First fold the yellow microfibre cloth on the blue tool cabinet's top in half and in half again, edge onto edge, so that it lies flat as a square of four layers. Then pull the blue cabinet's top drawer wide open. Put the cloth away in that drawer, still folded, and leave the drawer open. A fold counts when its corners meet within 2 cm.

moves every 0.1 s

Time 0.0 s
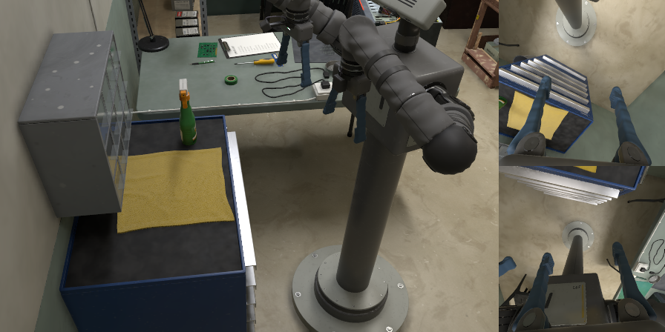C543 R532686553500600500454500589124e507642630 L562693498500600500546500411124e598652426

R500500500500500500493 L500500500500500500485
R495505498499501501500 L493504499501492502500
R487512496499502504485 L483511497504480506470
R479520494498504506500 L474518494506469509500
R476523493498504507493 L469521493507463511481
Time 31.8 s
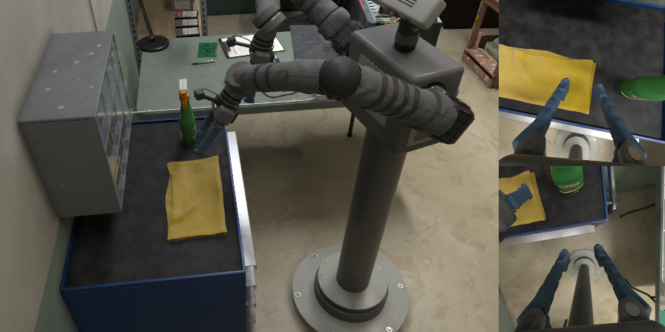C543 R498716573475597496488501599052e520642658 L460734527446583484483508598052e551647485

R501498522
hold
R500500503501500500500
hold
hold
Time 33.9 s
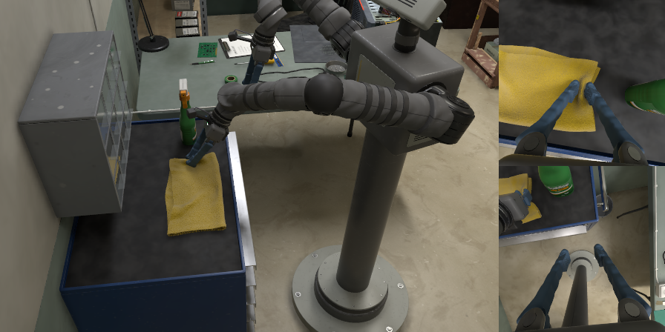C543 R499716579474597497488500599052e522644664 L453752529445582485486508599013e545661489

L500502502496500499494e498504507
L500502502495500499494e497506506
L501502501e497507502
Le498507499
L501501500499500500500
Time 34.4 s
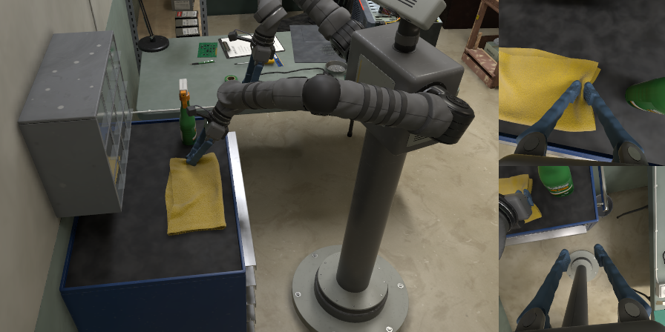C543 R499716579474597497488500599052e522644664 L453752529446582481486514598006e544663491

L500501500
hold
hold
L501491499504500500500
L501481497508500501500
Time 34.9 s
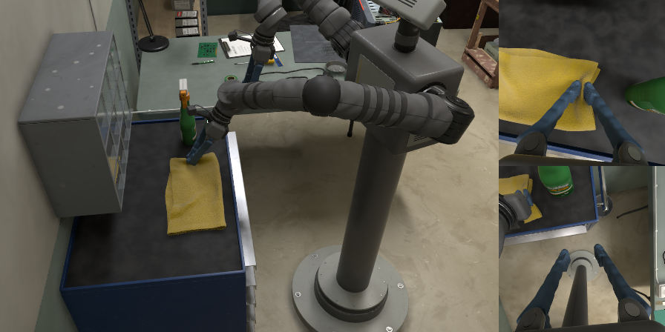C543 R498716579474597497488500599052e522644664 L453751529446582482486512598006e544663490

L501469492513500502500
L502463487515500502500
L503457479517500502500
L504456475516500502500
L503466479512500501500
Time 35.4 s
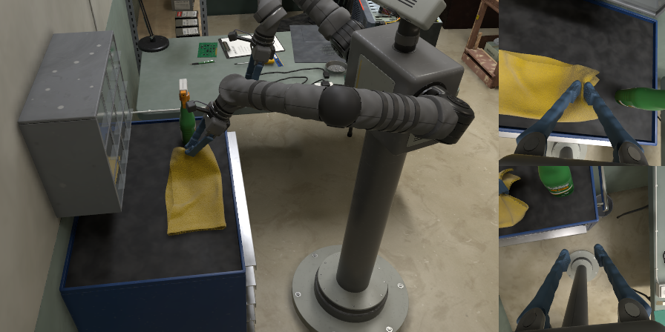C543 R499716579474597497488500599052e522644664 L454734522443582500486490598006e551658472

L502480488507500501490
L500493496
hold
hold
hold
L500500500
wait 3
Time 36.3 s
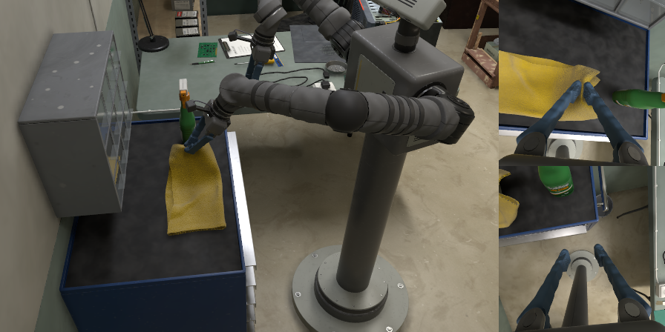C543 R499716579474597497488500599052e522644664 L454731520443582503486486598004e553657466

L502490485505501500500
L505481469511502501500
L506478455516502502500
L507482452517502502500
L506488453517502502500
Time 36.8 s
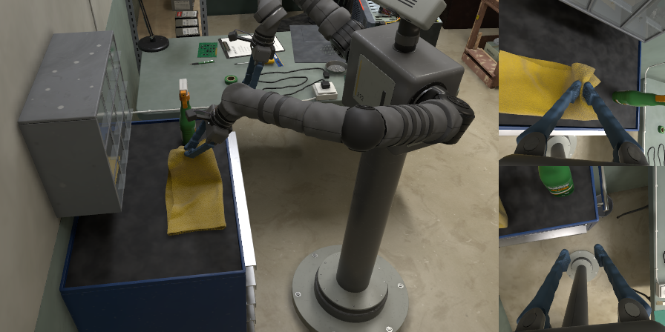C543 R499716579474597497488500599052e522644664 L456725508442580516488472595004e562660451

R500500500e502496499 L506494454517502502500
L506502453517501502500
L506511452517500502500
L505522452516500502500
L505531452516500502500
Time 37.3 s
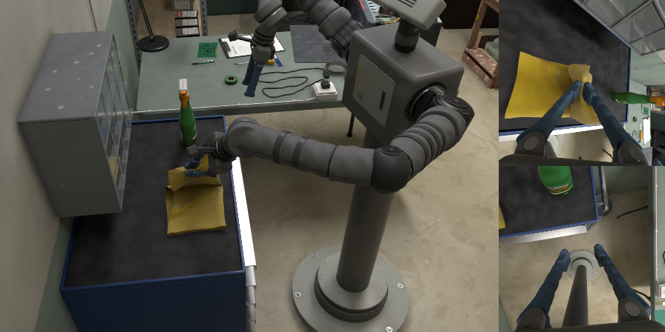C543 R499716579474597497488500599052e523643664 L458725490440573533490452587004e574674432

L505537453516500502500
L505539454516500503500
L505538457515500502500
L505535462513500502500
L503525473
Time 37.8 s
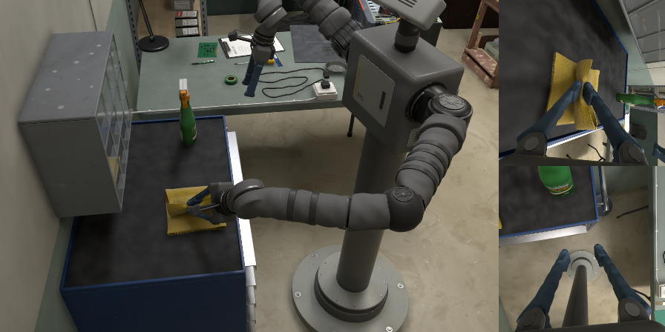C543 R499716579474597497488500599052e523643664 L460741470439562549491433574004e583695425

L502514485504500501500
hold
L500502499
L500501500
hold
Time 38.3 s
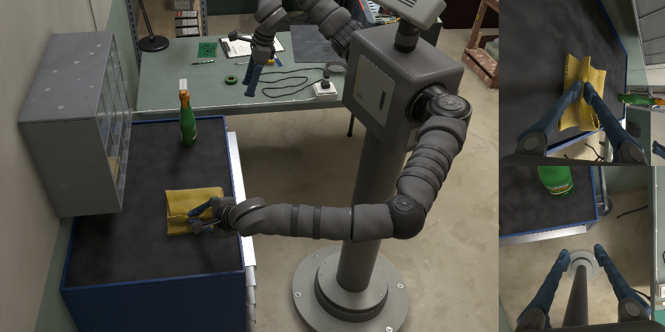C543 R499716579474597497488500599052e523643664 L461746465438559552492430571003e584699424

hold
L500499500500500500510
L501499499500500500522
hold
L501499499
L501499500
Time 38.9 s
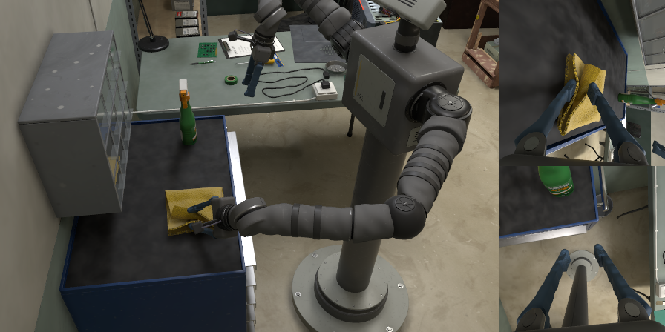C543 R499716579474597497488500599052e523643664 L461745465438559552492430571026e584699424

L502498498
L506495493
L511492487
L517486481
L521479476
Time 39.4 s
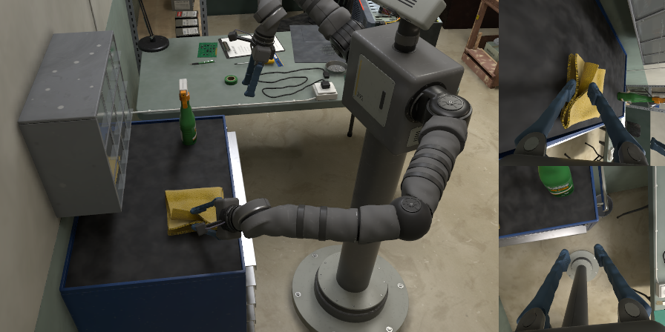C543 R499716579474597497488500599052e523643664 L464743461438559552492430571026e588698422

L522465477
L521455480
L515462487
L508476493
L503491497
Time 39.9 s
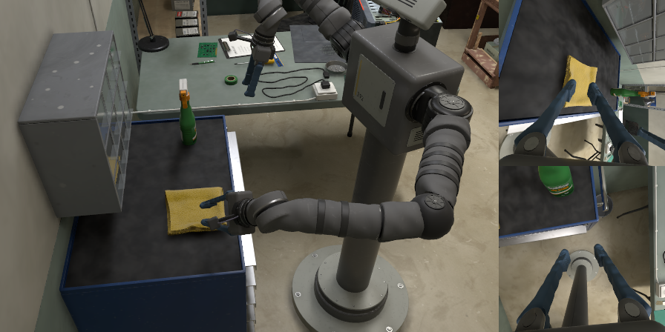C543 R499716579474597497488500599052e523643664 L472729454438559552492430571026e595692418

hold
hold
hold
hold
L523503502504497501507
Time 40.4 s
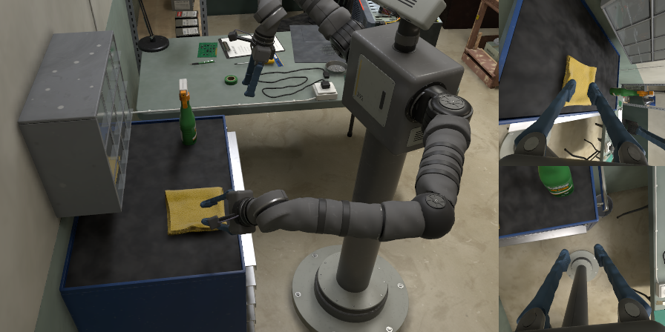C543 R499716579474597497488500599052e523643664 L472728454438559552492429570026e596691418

L546506504508495503514e555508483
L562510504511493504500
L564512505512493505521
L558516506513493504500
R500500500 L553518505513493504506
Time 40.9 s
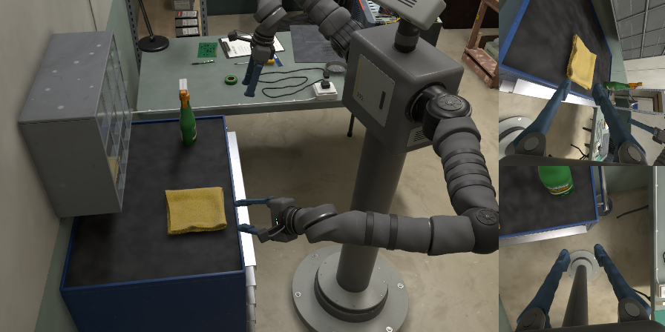C543 R498716579475597497488500599052e523643664 L494732455430548553490420559047e622696412

L545521504513494504500
L537523503512494504507
L527525502512494504500
L519526502513493505500
L510528501516493506500
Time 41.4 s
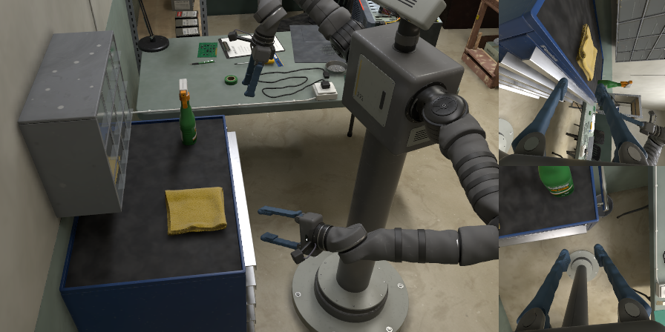C543 R498716579474597497488500599052e523643664 L509743457422532553490409541060e640702412

L504532500519493506500
L500536499521493507500
L499540499522492507500
L499543499522492507500
L500543498521492507500e502557521
